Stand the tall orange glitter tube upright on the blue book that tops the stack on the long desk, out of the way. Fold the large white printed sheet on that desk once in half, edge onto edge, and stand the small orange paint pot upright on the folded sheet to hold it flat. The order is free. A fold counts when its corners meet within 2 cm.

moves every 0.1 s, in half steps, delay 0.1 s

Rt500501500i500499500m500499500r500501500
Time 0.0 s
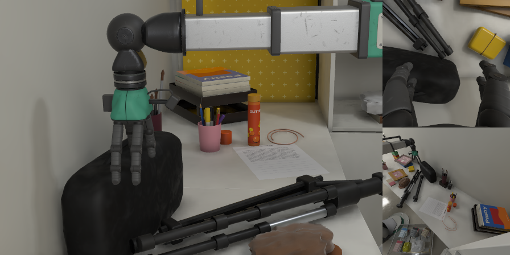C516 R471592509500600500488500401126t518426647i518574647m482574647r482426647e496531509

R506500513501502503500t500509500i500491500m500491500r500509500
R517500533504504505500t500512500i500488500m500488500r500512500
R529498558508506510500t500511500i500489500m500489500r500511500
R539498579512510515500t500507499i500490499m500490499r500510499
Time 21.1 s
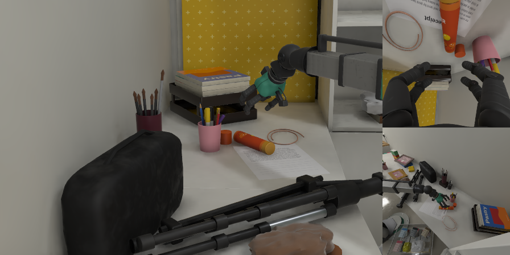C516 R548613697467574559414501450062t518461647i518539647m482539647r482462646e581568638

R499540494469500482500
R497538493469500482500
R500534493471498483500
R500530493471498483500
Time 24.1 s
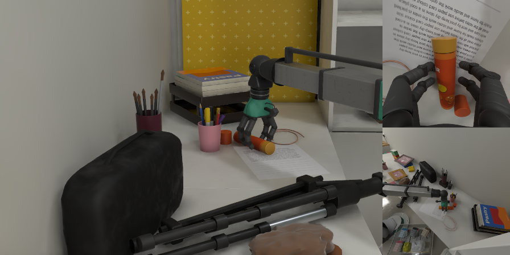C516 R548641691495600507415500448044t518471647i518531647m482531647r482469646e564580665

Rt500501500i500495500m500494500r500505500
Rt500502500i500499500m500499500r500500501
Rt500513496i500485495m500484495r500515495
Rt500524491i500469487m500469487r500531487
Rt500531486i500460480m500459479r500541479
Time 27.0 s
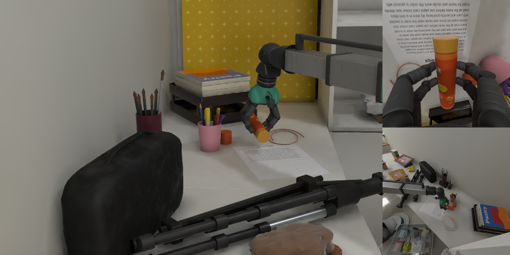C516 R550629694486597522402490484033t519476646i518525646m482525646r482476646e570570659

R504490508507532514500
R504490508506532516500
R506488509508532517500
R504488508508530517500
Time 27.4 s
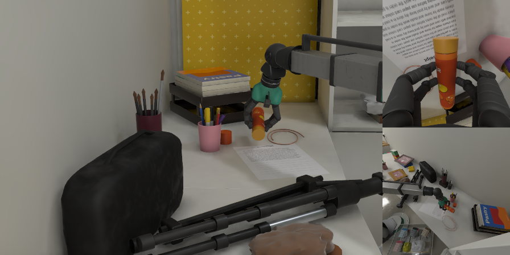C516 R551627696481593531403477508033t519476646i518525646m482525646r482476646e574570655

R503488509505530518500
R502488511506530521500
R503486509506530521500
R503484509506530521500
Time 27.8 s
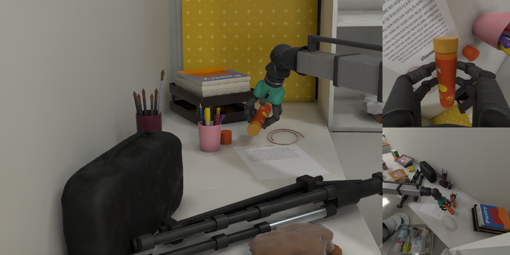C516 R551624699476588540412463529033t519476646i518525646m482525646r482476646e577570652

R504484512506530521500
R504484512504530519500
R502482511504528522500
R502482511504528522500
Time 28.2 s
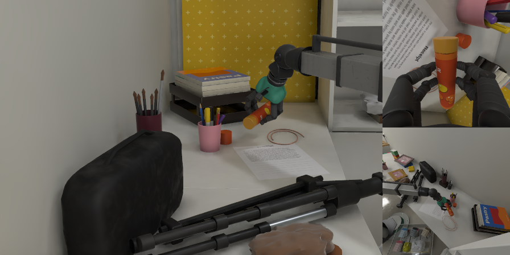C516 R552621701473583549428449547033t519476646i518525646m482525646r482476646e580570649

R501482513503528524500
R498482513505526525500
R501480513505526525500t500526489i500462481m500462481
R501478513504526527500
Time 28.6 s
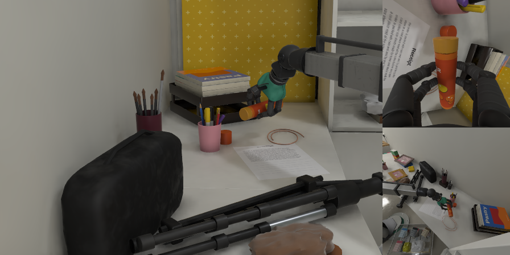C516 R552616705469576558450436558033t519476646i518525646m482525646r482476646e582570647

R499478512501524527500
R498478513501524527500
R498476513503524528500
R498476513503522528500
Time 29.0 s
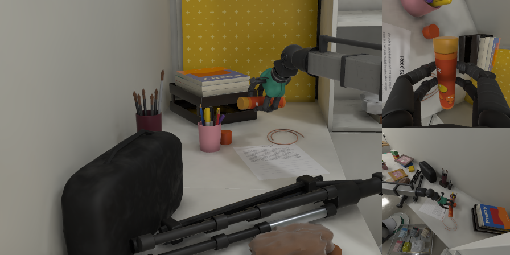C516 R551611708466568565477427564033t519476646i518525646m482525646r482476646e584569646

R498476513503522528500
R497476515502522530500
R496476514502520530500
R497474515502520530500
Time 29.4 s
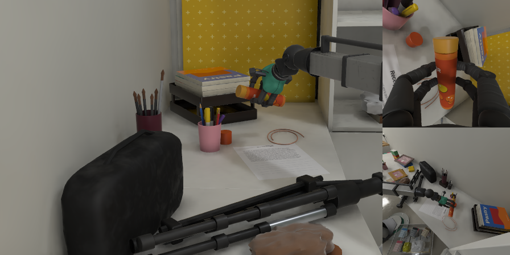C516 R551606711463559571505424565033t519476646i518525646m482525646r482476646e585570645

R497474515503518531500
R496472517502518533500
R494472516501518532500
R494472516501516532500
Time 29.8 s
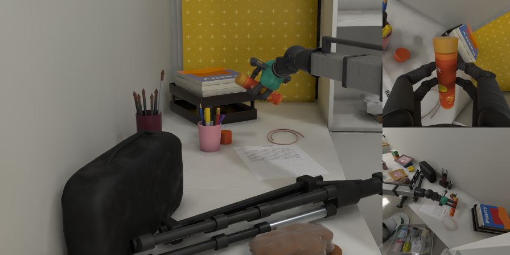C516 R550600715460549578532428562033t519476646i518525646m482525646r482476646e586570645

R494472516501514534500
R496472517501514534500
R494470516499514533500
R493470517499512533500
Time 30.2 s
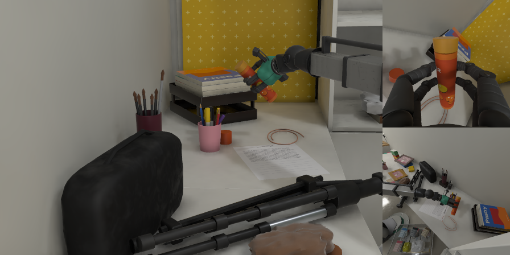C516 R549594719458539582556440557033t519476646i518525646m482525646r482476646e586570646

R493470517500512536500
R493472517500512536500
R493470517501510534500
R493470517501508534500
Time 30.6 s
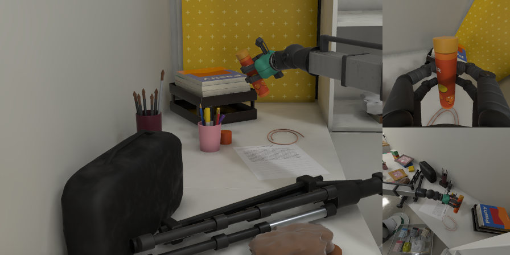C516 R547587723457528585575459552033t519476646i518525646m482525646r482476646e585569647

R493470517500508536500
R492470519500508536500
R492470519500506536500
R494472516501504532500
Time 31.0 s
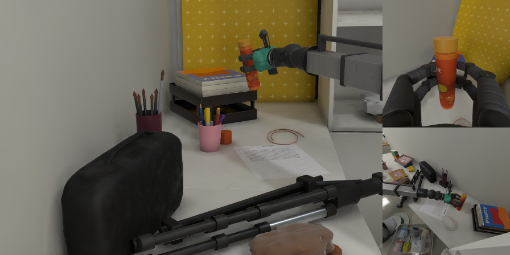C516 R545580727456517588586482547033t519476646i518525646m482525646r482476646e584569650

R497478512501504527500
R496484509501504520500r500537481
R496488507499502512500
R498492503500500507500
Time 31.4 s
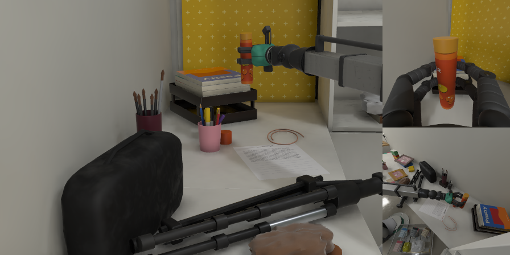C516 R544576729455509589589498545033t519476646i518525646m482525646r482476646e583570652

R500496500501500503500
hold
hold
R493500522
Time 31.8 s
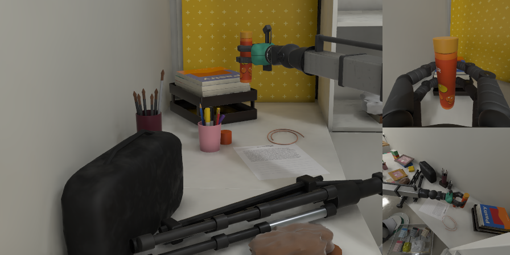C516 R544575730455508589589500545033t519476646i518525646m482525646r482476646e583570652

R486500546
R477500571498502499500
R472498585
R468500594
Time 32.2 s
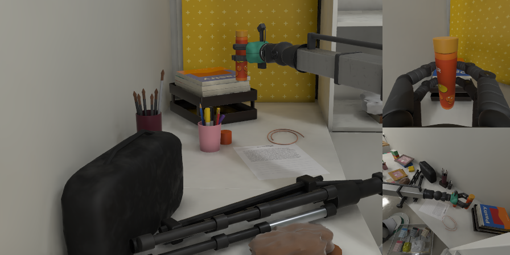C516 R540575741456509589590500544033t519476646i518525646m482525646r482476646e579570661

R470500595
R468500594502502501500
R468500594
R468500594
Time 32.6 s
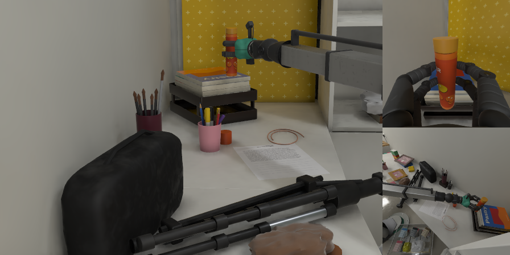C516 R533575763457508590590500543033t519476646i518525646m482525646r482476646e571570682

R469498593
R468498591500502500500
R469500590
R473500580
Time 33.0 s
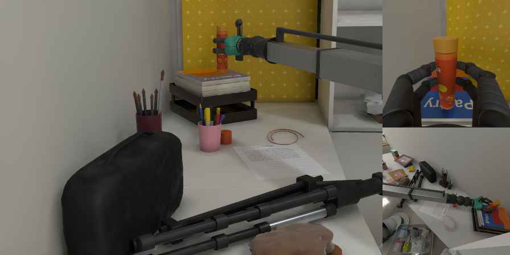C516 R525575783458508590591500543033t519476646i518525646m482525646r482476646e563570703

R477498567
R484498549
R489500534
R494498516
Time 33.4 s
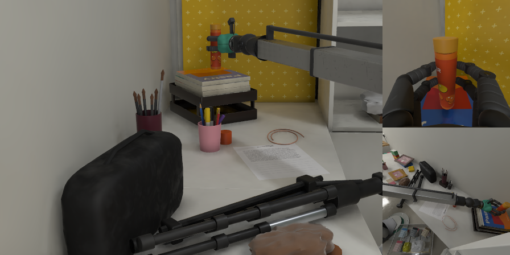C516 R521575797458508590591500542033t519476646i518525646m482525646r482476646e557570718

hold
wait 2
R500500500
R500510500e500508500
R500524500e500522500
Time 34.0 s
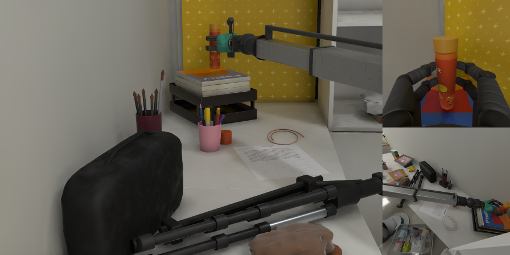C516 R520575798458508590591500542033t519476646i518525646m482525646r482476646e557570720

R500534500e500534500
R500532500e500532500
R500520500e500520500
Re500506500
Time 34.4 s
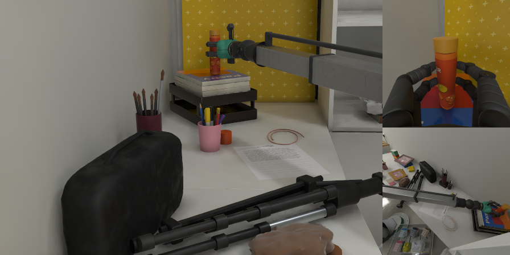C516 R520581798458508590591500542033t519476646i518525646m482525646r482476646e557576720

hold
hold
Rt500525490i500463482m500463482r500536482
Rt500512497i500481494m500481494r500518494
Rt500499500i500500501m500500501r500500501
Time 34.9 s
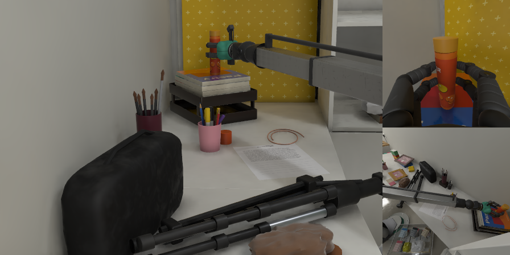C516 R520581798458508590591500542033t519476646i518525646m482525646r482476646e557577720

Rt500499500i500501500m500501500r500499500
Rt500498500i500503500m500503500r500498500
Rt500497499i500503499m500503499r500497499
Rt500491500i500508500m500508500r500491500
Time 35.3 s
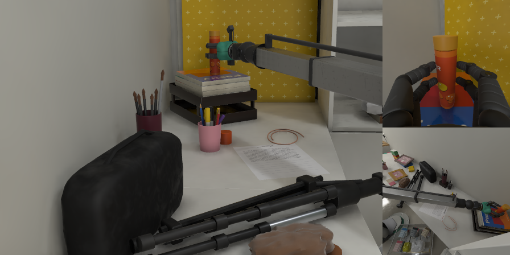C516 R520582798458508590591500542039t519473647i518528647m482528647r482473646e557577720

Rt500487500i500512500m500512500r500487500
Ri500510500
hold
hold
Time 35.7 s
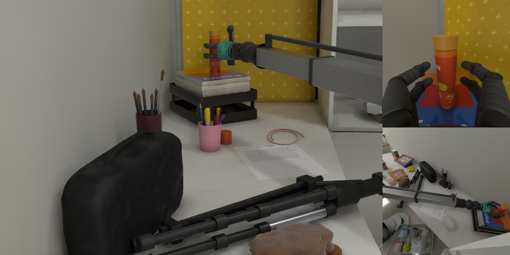C516 R520582798458508590591500542062t519461646i518539647m482539647r482462646e557577720

hold
R502500497t500501500i500499500m500499500r500501500
R511500481t500509500i500491500m500491500r500509500
R521500458t500503500i500495500m500495500r500505500
R530500433t500513498i500481497m500481497r500519497
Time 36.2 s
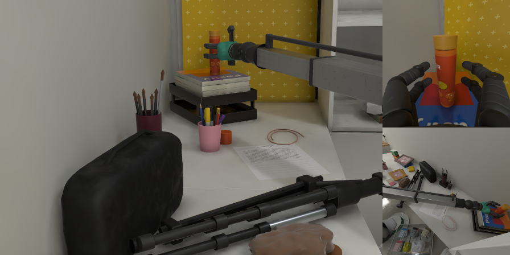C516 R521582797458508590591500542060t519462646i518538647m482538647r482463646e558577718

R538502415499500497500t500505500i500495500m500495500r500505500
R539508406496498495500t500504501i500497501m500497501r500503501
R536516406494494491500t500505499i500493499m500493499r500507499
R532524409493490486500t500515496i500478493m500478493r500522493
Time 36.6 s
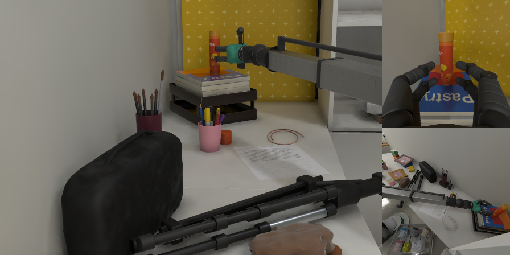C516 R529583779458510590590499543041t519471646i518528646m482528646r482473646e566577701

R531532410491486482500t499500500i500502500m500502500r500498500
R527538412489484481500t500495502i500509502m500509502
R526542414487482479500
R526544414487482477500
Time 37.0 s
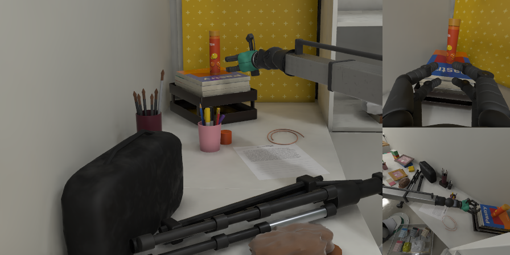C516 R536590759451521585585491551032t518475646i518522645m482522645r482478645e576577684

R526546414487482477500t500499500
R523548415485482476500
R522548416486482474500
R521548418486480474500
